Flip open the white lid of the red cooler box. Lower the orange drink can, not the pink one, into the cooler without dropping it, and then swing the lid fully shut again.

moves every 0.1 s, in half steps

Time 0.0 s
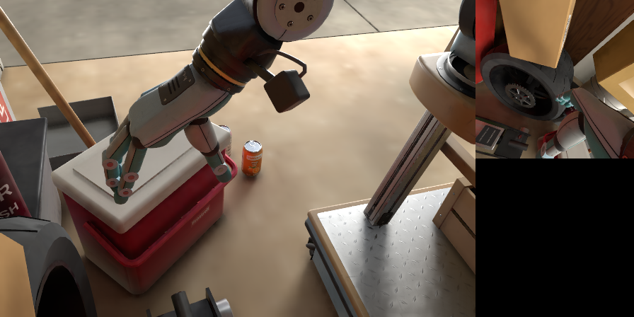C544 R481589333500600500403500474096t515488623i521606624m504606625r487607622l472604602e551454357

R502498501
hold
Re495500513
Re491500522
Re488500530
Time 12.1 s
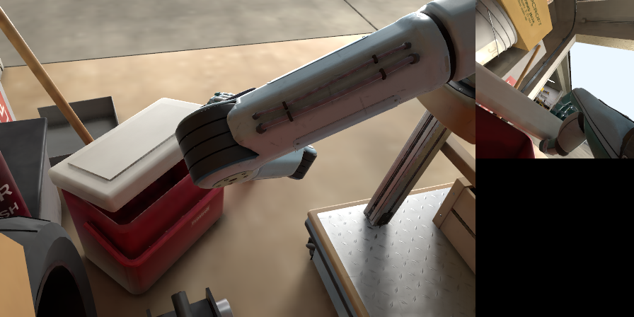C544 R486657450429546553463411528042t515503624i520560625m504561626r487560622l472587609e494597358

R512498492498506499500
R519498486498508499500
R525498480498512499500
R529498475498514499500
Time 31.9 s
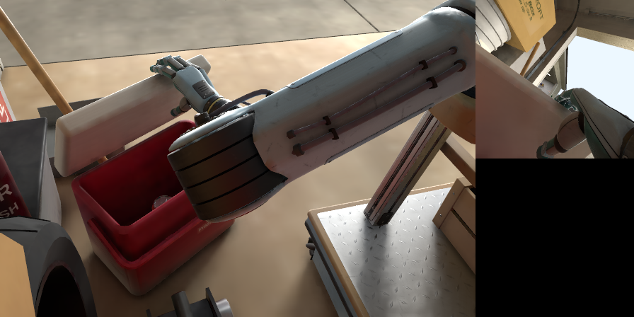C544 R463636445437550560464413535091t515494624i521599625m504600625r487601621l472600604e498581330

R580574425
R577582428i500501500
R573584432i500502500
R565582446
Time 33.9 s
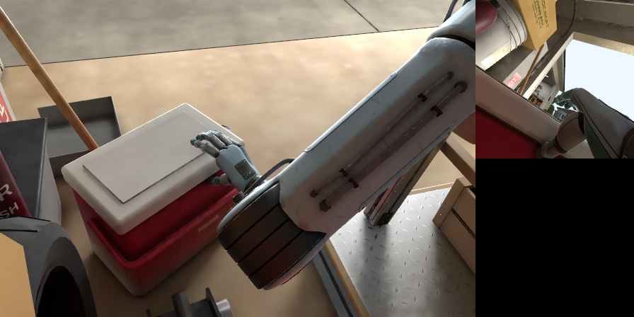C544 R485670426436547561466412533092t514493624i521600626m504600625r487601621l472600604e510602325

hold
R503502499t501503501e493500508
R509504495e489496511
R524504477e496494500
R543494459
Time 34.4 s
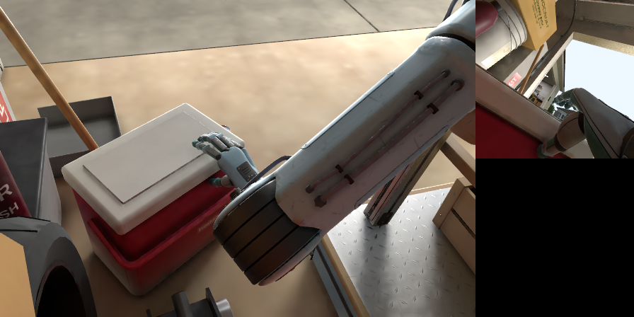C544 R486671424436547561466412533089t515496625i521600626m504600625r487601621l472600604e509602326

R557462445499500497500t500499500
R563426439t500498499
R559392444497500497500
R553378448
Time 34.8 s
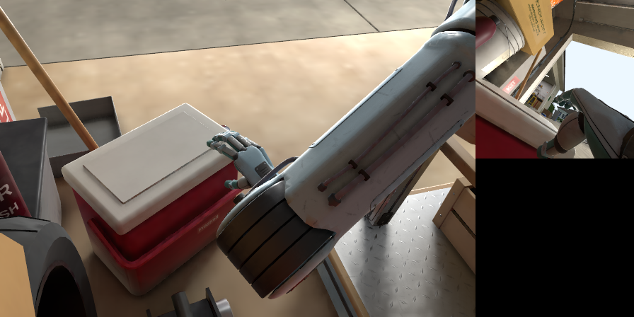C544 R495662416437548561465412533090t515495624i521600626m504600625r487601621l472600604e510595318

R546384456496500498500t500499500
R540402465
R527434476
R515464489500500500500
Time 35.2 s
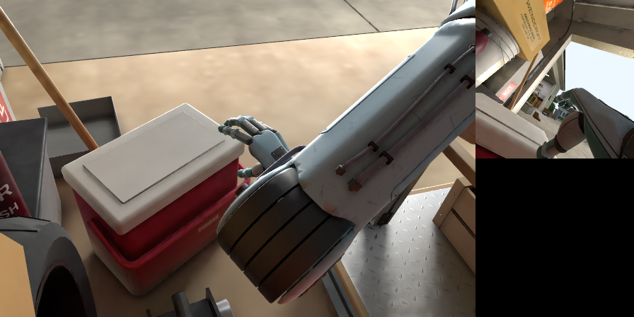C544 R501646409438550560464413535091t515493624i521600626m504600625r487601621l472600604e511582311

hold
R503494499
hold
hold
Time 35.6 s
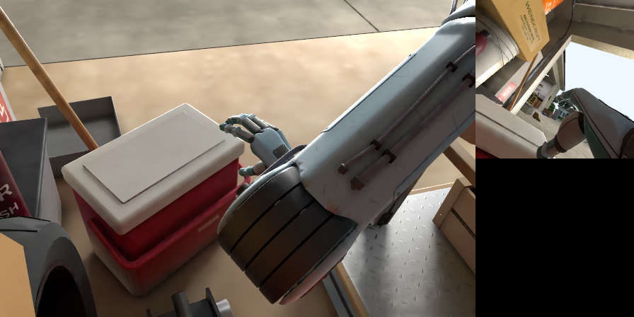C544 R502645409437550560464413535091t515494624i521600626m504600625r487601621l472600604e511581310

hold
hold
hold
hold
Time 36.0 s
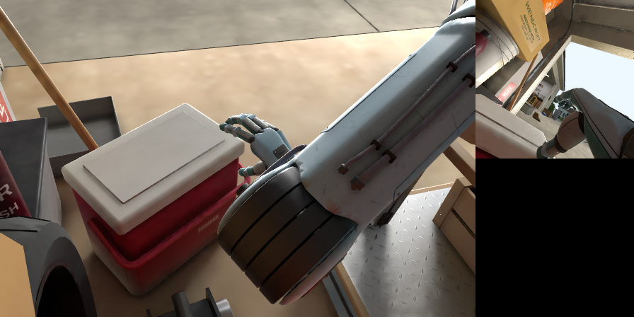C544 R502645409437550560464413535091t515494624i521600626m504600625r487601621l472600604e511581310

done
